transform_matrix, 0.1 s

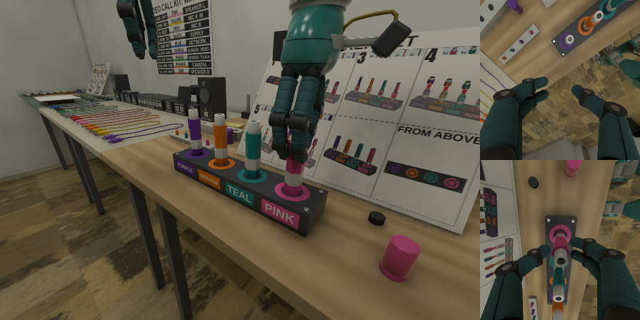R 418 158 115, -1 0 -100, -100 -9 1, 31, tips 0 -24 146, 12 23 146, -12 24 147. L 370 449 242, 0 0 -100, -64 -77 0, 36, tips 0 27 145, 12 -26 147, -12 -26 147. Base. Head 40 25. Camera 174 59 206, 70 58 -42, 64 -77 0
right matrix: 0.091 -0.996 -0.005 0.418 -0.996 -0.091 0.000 0.158 0.000 0.005 -1.000 0.115; gripper: 0.031; thumb: 0.000 -0.024 0.146; index: 0.012 0.023 0.146; middle: -0.012 0.024 0.147
left matrix: 0.767 -0.642 0.001 0.370 -0.642 -0.767 -0.001 0.449 0.001 0.000 -1.000 0.242; gripper: 0.036; thumb: 0.000 0.027 0.145; index: 0.012 -0.026 0.147; middle: -0.012 -0.026 0.147
base: 0.000 0.000 0.000
head: 0.697 0.429

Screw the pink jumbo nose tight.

right matrix: 0.526 -0.851 0.001 0.417 -0.851 -0.526 0.004 0.158 -0.003 -0.003 -1.000 0.115; thumb: 0.000 -0.025 0.145; index: 0.012 0.024 0.146
left gripper: 0.035; thumb: 0.000 0.026 0.146; index: 0.012 -0.027 0.147; middle: -0.012 -0.025 0.147
head: 0.695 0.429
